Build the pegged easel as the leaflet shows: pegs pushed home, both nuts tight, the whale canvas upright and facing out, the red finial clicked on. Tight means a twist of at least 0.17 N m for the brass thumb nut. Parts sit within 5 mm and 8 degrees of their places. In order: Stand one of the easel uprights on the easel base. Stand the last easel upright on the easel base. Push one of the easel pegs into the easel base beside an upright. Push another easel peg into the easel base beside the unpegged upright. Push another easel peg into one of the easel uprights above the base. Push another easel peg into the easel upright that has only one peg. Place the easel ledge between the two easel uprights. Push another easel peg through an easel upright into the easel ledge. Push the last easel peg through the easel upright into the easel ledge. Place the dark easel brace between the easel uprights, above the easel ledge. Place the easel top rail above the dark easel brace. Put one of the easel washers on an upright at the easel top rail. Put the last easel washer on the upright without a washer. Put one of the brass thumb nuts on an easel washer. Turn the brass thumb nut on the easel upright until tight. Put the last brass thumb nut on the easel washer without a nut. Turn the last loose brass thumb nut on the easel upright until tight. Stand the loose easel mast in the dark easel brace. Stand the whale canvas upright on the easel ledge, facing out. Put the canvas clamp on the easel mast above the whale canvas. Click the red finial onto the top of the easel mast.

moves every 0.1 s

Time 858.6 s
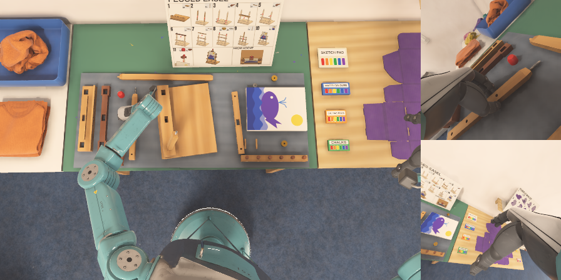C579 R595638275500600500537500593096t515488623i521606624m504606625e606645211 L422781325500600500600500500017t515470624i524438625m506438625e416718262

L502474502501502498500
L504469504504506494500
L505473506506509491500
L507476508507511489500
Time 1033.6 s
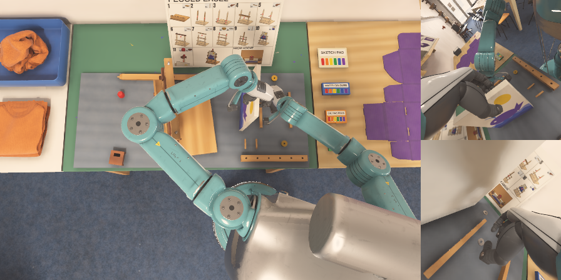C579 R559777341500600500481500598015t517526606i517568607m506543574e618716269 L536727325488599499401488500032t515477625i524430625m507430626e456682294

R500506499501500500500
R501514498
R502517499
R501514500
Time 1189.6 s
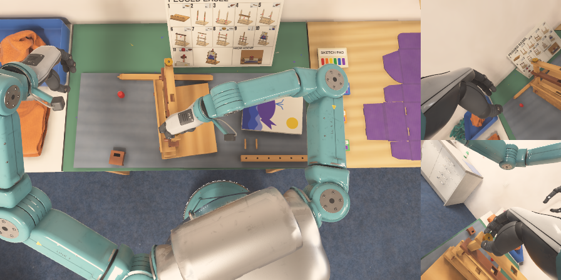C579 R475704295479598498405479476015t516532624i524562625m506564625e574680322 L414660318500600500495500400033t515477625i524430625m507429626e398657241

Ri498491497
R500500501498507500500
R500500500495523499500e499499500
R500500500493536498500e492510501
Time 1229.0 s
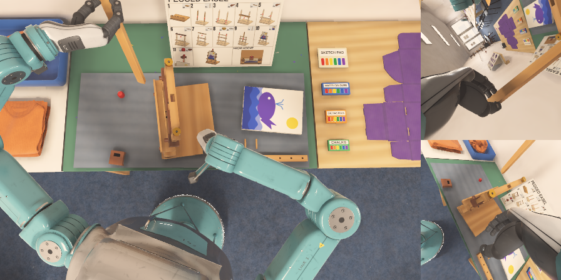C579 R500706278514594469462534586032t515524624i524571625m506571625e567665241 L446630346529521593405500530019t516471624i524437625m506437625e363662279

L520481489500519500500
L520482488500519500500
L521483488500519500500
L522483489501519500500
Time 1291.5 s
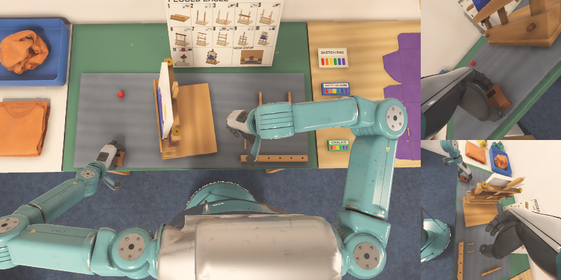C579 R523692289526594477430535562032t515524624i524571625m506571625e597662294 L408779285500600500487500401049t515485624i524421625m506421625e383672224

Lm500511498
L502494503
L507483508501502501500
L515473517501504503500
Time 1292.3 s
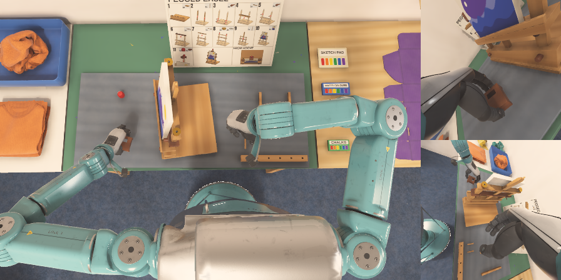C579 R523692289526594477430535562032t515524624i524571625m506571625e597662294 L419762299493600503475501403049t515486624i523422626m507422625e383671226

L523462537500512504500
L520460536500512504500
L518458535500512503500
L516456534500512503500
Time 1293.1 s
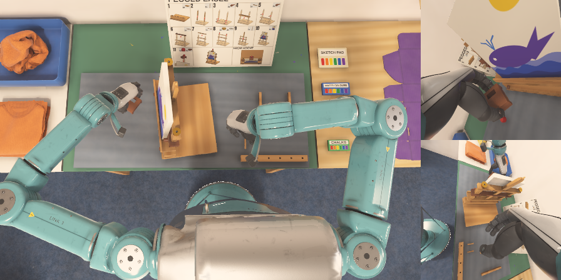C579 R523692289526594477430535562032t515524624i524571625m506571625e597662294 L433726327485599505442495418049t515486624i523422626m507422625e388665246

L512448523497515502500
L514448519497516502500
L515447516497516502500
L517447511496516502500
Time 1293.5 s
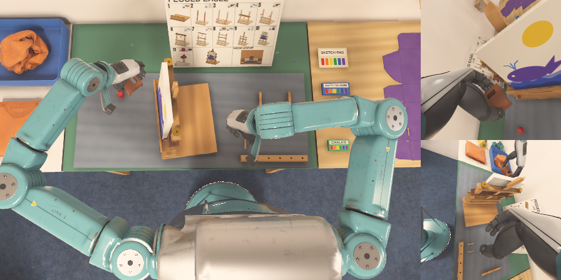C579 R523692289526594477430535562032t515524624i524571625m506571625e597662294 L439705336483598505426490434049t515486624i523422626m507422625e393658257

L521447505495517502500e520476525
L526449500495518502500e522475524
L530452495495518502500e523477522
L533457490494518501500e523479519
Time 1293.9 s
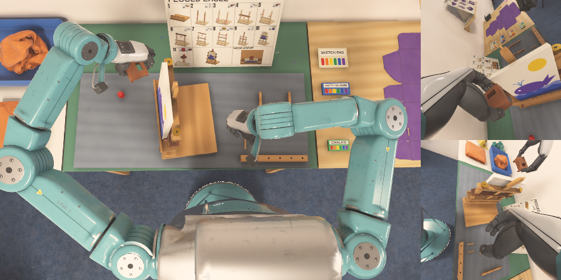C579 R523692289526594477430535562032t515524624i524571625m506571625e597662294 L449683336481598502412484456049t515486624i523422626m507422625e402649267

L536462486494518501500
L539468483494517501500
L542475480494516501500
L540485480495512501500
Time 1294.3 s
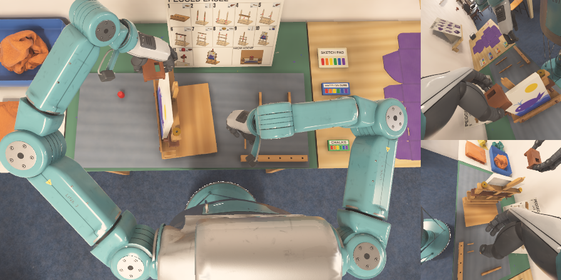C579 R523692289526594477430535562032t515524624i524571625m506571625e597662294 L465669329480598499404480481049t515486624i523422626m507422625e412641274

L534497482
L522504487499502500500
L509503494
L502501499
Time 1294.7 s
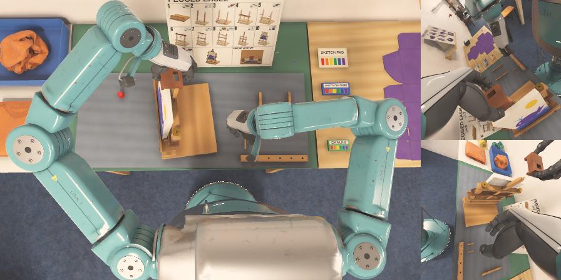C579 R523692289526594477430535562032t515524624i524571625m506571625e597662294 L475669323479598498403479487049t515486624i523422626m507422625e415640276

hold
hold
L500507500499500500500e499500499
L500513500e498503500
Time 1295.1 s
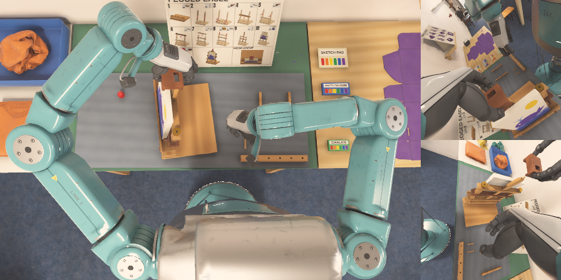C579 R523692289526594477430535562032t515524624i524571625m506571625e597662294 L475671323479598497403479487049t515486624i523422626m507422625e415640276

L501516501498500500500e499504501
L501515501e499506502
L501509500499501500500t502481497
L500504500
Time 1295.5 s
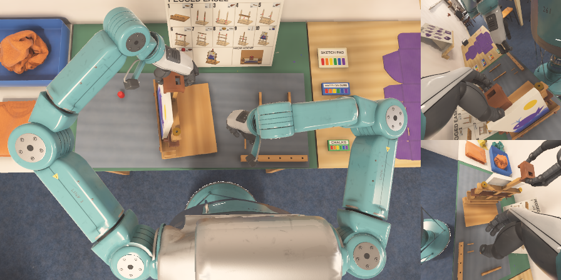C579 R523692289526594477430535562032t515524624i524571625m506571625e597662294 L475676323479598496403479488049t516486624i523422626m507422625e415642276

L498506500500500500500
L497512500
L497514500
L497513500
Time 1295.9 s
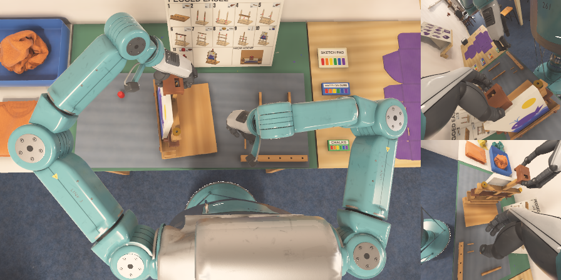C579 R523692289526594477430535562032t515524624i524571625m506571625e597662294 L474680323479598495403479488049t516486625i523422626m507422625e413644276

L497513499
L496515499
L496517499
L496517500
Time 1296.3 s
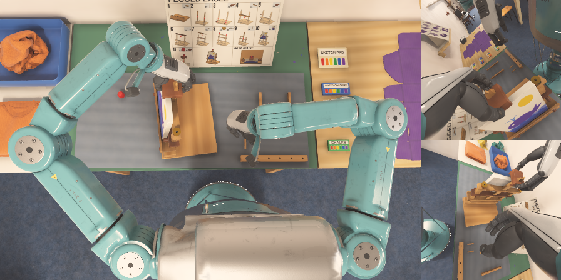C579 R523692289526594477430535562032t515524624i524571625m506571625e597662294 L473687323479598495403479488049t516486625i523422626m507422625e411648275

L497515500
L498511499
L499507499
L499502500
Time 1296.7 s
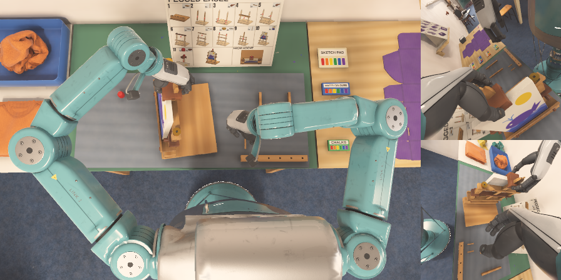C579 R523692289526594477430535562032t515524624i524571625m506571625e597662294 L472690323479598496403479488049t516486624i523422626m507422625e410650275

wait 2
Lt500485498i500507499m499507499
Lt500495500i500503500m500503500
Lt500501500i500499500m500499500
Lt500501500i500499500m500499500
Lt500502500i500498500m500498500
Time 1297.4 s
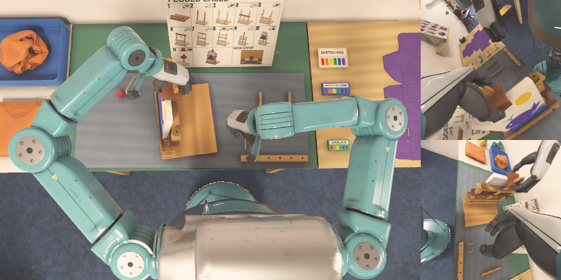C579 R523692289526594477430535562032t515524624i524571625m506571625e597662294 L472691323479598495403479488052t516488625i524420626m506420626e410650275

Lt500502500i500498500m500498500
Lt500505500i500494500m500494500
Li500494500m500494500
Lt499503500
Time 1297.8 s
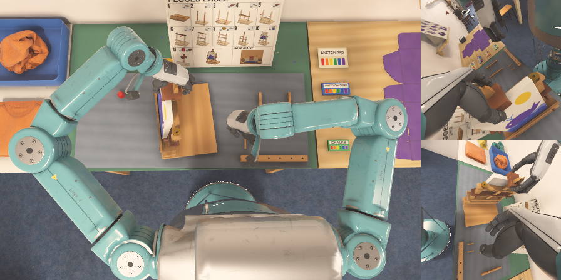C579 R523692289526594477430535562032t515524624i524571625m506571625e597662294 L472691323479598495403479488062t516492625i524415626m506415626e410650275

hold
L501498500
L503488501e505491502
L505478501e507486502
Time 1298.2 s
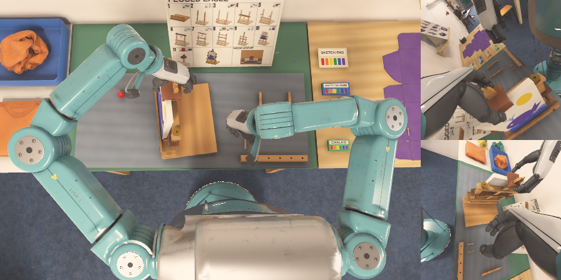C579 R523692289526594477430535562032t515524624i524571625m506571625e597662294 L473688323479598496403479488064t515493625i524414626m506414626e410649275

L506472501
L505470502500499500500t500498500i500502500m500503500
L500467509501495499500t500492500i500507500m500509500
L492468517503490498500t500489500i500511500m500512500
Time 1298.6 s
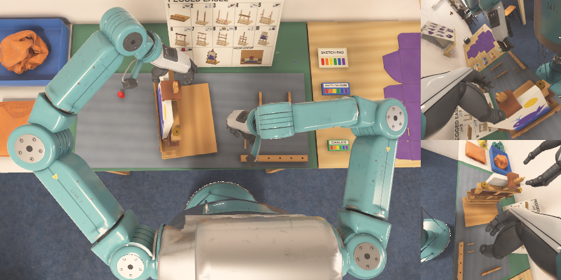C579 R523692289526594477430535562032t515524624i524571625m506571625e597662294 L474675326481598495404480483055t515489625i524418626m506419626e414643276

L478484525504487497500t500489500i500511500m500511500
L465505530504485497500t500497500i500505500e489504492
L458523529504484497500t500497500i500504500
L458532524504484497500t500501500
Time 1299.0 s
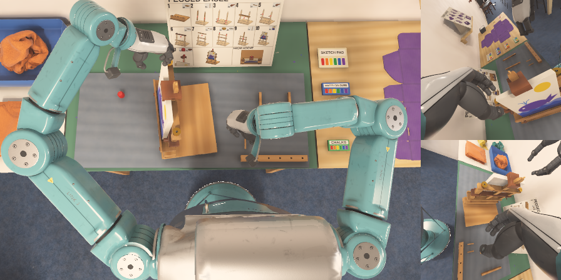C579 R523692289526594477430535562032t515524624i524571625m506571625e597662294 L460678337486599497409486461040t515482625i524426626m506428626e410644273

L461538518504484497500t500494499i500505499m500503499
L463541515504485497500t500498500i500501500m500500499
L465544512504485498500t500498500
L466545511503485498500
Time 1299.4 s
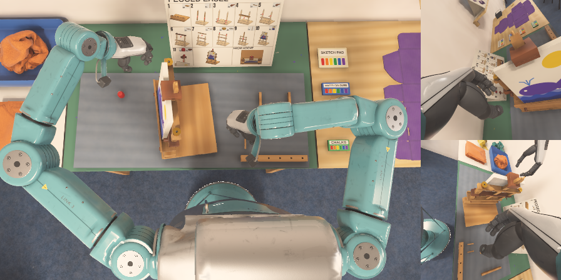C579 R523692289526594477430535562032t515524624i524571625m506571625e597662294 L445695343490600500419492441036t515479625i524428626m506428625e402654268

L468546509503485498500e486517487
L468547508502485497500e488515486
L470548507502485497500
L470549506502485498500
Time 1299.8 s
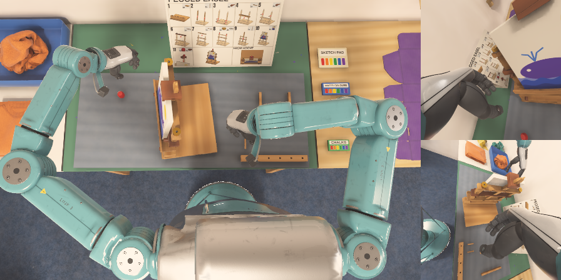C579 R523692289526594477430535562032t515524624i524571625m506571625e597661294 L432715347494600500434496425036t515479625i524428626m506428625e397661263

L471551505502486498500
L473550505502486498500
L474551504501486498500
L475551503501485498500
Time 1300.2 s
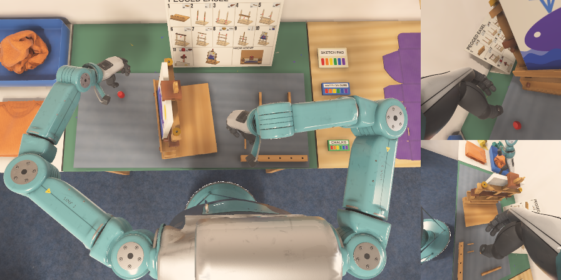C579 R523692289526594477430535562032t515524624i524571625m506571625e597662294 L420736349497600501450499413036t515479625i524428626m506428625e395670261

L476552503500486498500e504517503
L477552502500486499500e506518506
L478553502500486499500e509522507
L481552502500487498500e512526508
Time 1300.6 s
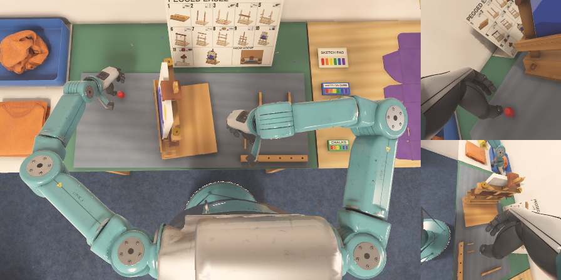C579 R523692289526594477430535562032t515524624i524571625m506571625e597662294 L411759350500600500469500405036t515479625i524428626m506428625e398678263

L485546501500492499500
L491536501500496500500
L496521501
hold
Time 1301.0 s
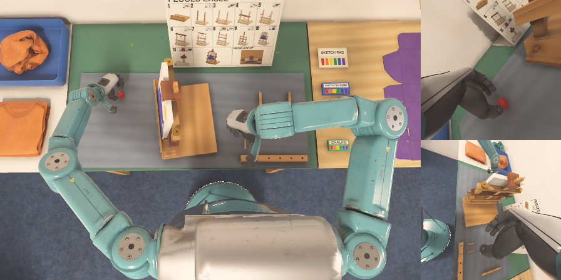C579 R523692289526594477430535562032t515524624i524571625m506571625e597662294 L407771350500600499475500403036t515479625i524428626m506428625e403688265

hold
L500500500
hold
hold
L499508501
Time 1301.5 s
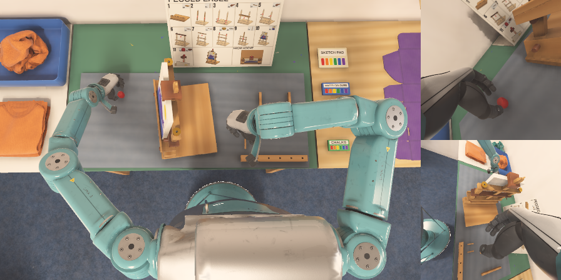C579 R523692289526594477430535562032t515524624i524571625m506571625e597662294 L407771350500600500475500403036t515479625i524428626m506428625e403688265

L499518501
L500522501
L500519501501500500500
L500511500
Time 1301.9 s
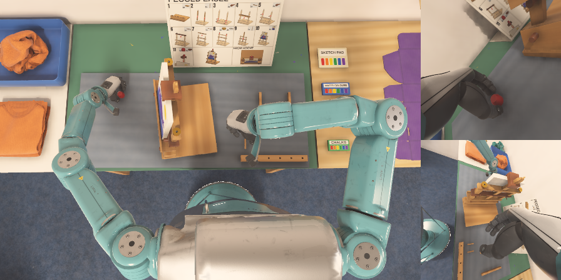C579 R523692289526594477430535562032t515524624i524571625m506571625e597662294 L407779350500600500475500403036t515479625i524428626m506428625e408694267

hold
L500500500
Lt500497500i500504500m500502501
Lt500495500i500506500m500504501
Lt500495500i500506500
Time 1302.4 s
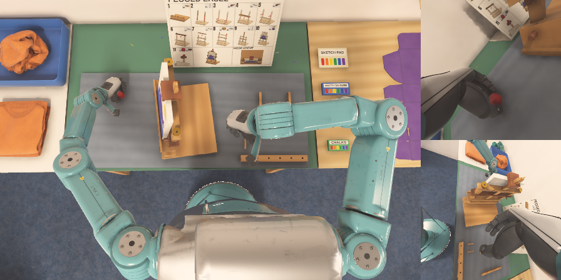C579 R523692289526594477430535562032t515524624i524571625m506571625e597662294 L407780350500600500474500403034t515478625i524430626m506429625e408695267

Lt500495500i500506500m500506500
Lt500495500i500506500m500506500
Lt500495500i500506500m500506500
Lt499500500i500502500m500506500
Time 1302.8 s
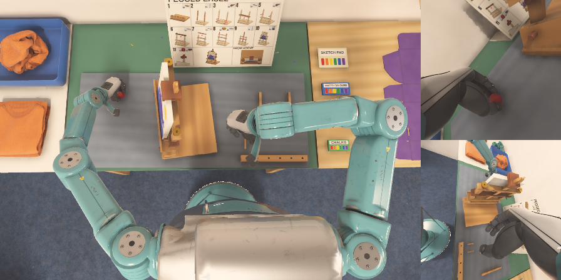C579 R523692289526594477430535562032t515524624i524571625m506571625e597662294 L407780350500600501475501403021t515472625i524437626m506436626e408695267

Lt500499499i500503499m500501499
Lt501490497i499506498m500504498
Lt502482495i499509497m500506497
hold
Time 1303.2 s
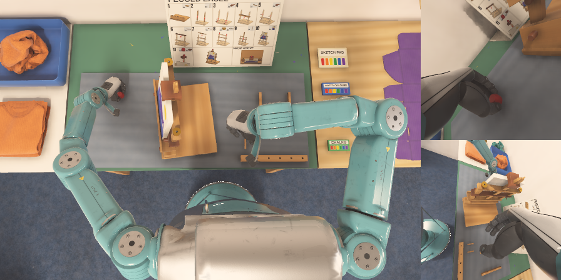C579 R523692289526594477430535562032t515524624i524571625m506571625e597662294 L407780350500600500475501403019t515472624i524438626m506438625e408695267

Lt501484496
Lt501485496
Lm499507497
hold
hold
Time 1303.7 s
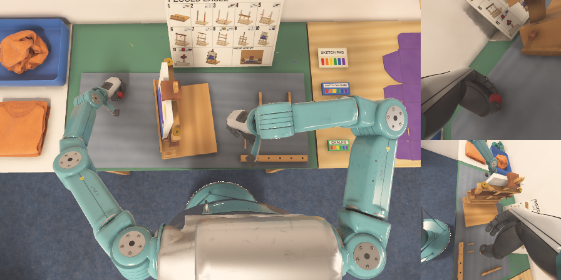C579 R523692289526594477430535562032t515524624i524571625m506571625e597662294 L407780350500600500475500403018t515471624i525438626m506438625e408695267

L501485501
L503468500
L507455499t501484495i498509497e477460493
L513451497t502482495i497510497m500508497
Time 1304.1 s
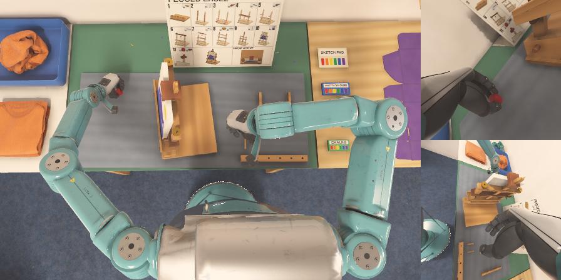C579 R523692289526594477430535562032t515524624i524571625m506571625e597662294 L409769350500600501474501403018t515471624i525439626m506438625e402686265

L517449496499501500500t502480493i497511496m500509496
L519448495499503500500t502479493
L521449494499504500500
L522450494500505501500
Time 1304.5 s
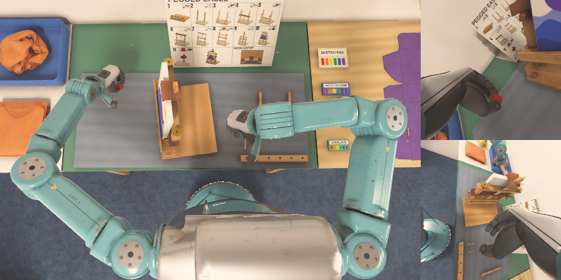C579 R523692289526594477430535562032t515524624i524571625m506571625e597662294 L416747348499600501471500404017t516470624i524438626m506438625e395672260

L524451494500505501500e494478493
L525451494499506502500e497478496
L526451493499506502500e498479496
L527452493499506502500
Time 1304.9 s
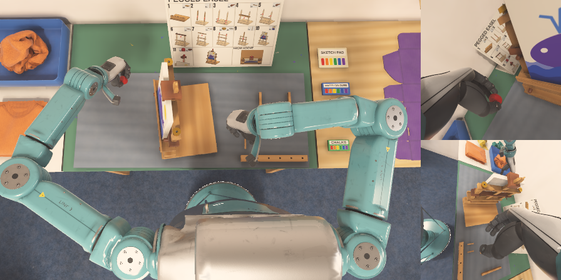C579 R523692289526594477430535562032t515524624i524571625m506571625e597662294 L425729346497600501465500406017t516470624i524438626m506438625e393663258

L527454492499506502500
L529454491498507503500
L530455490498507503500
L531455490498507504500
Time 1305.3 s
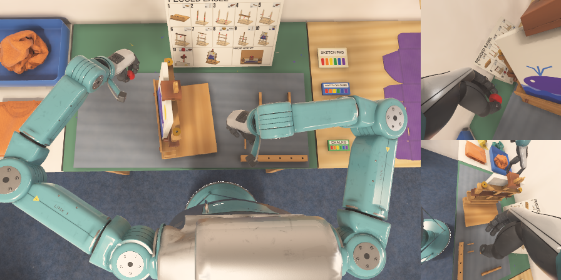C579 R523692289526594477430535562032t515524624i524571625m506571625e597662294 L438707342492600500455496411017t516470624i524438626m506438625e394656258

L532456489498507504500
L533457489498507504500e512476510
L534458488498507504500
L535459487498507505500
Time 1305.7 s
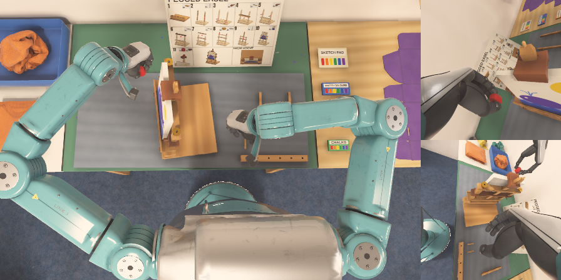C579 R523692289526594477430535562032t515524624i524571625m506571625e597661294 L452689337486599499447491416017t516470624i524438626m506438625e399647262

L536462485498507505500
L538463484498506505500
L539466482e522474510
L540472480499501501500e520476507
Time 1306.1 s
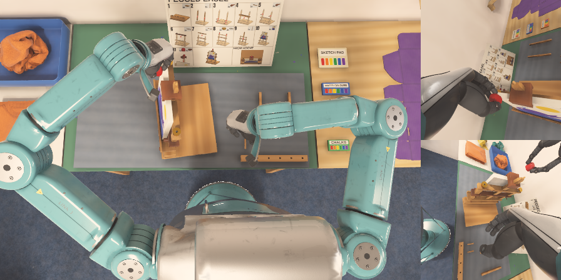C579 R523692289526594477430535562032t515524624i524571625m506571625e597662294 L467674330480598498441486420017t516470624i524438626m506438625e408637267

L534484480e515484505
L526496483e510491504
L514501491
L505501497
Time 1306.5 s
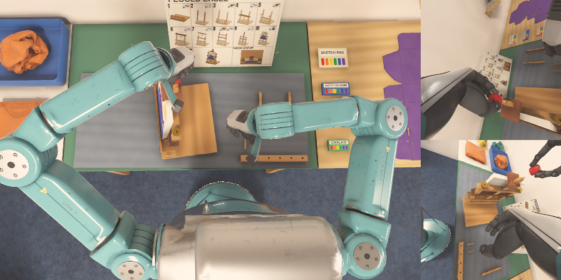C579 R523692289526594477430535562032t515524624i524571625m506571625e597662294 L478670323479598497441485421017t516470624i524438626m506438625e412632269

hold
hold
hold
L500506501
L500510502499500499500
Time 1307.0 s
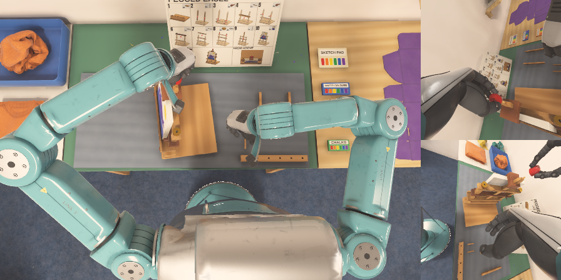C579 R523692289526594477430535562032t515524624i524571625m506571625e597662294 L478671323480598497441486421017t516470624i524438626m506438625e412632269

L500508501
hold
hold
hold
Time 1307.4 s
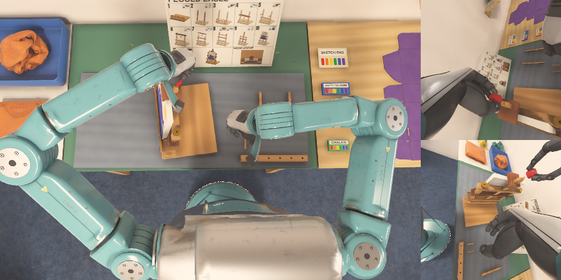C579 R523692289526594477430535562032t515524624i524571625m506571625e597662294 L478673324481598496441485421017t516470624i524438626m506438625e412634269

L499504500
L498508500500501499500
L498508500t501480493i498512496
L499506500
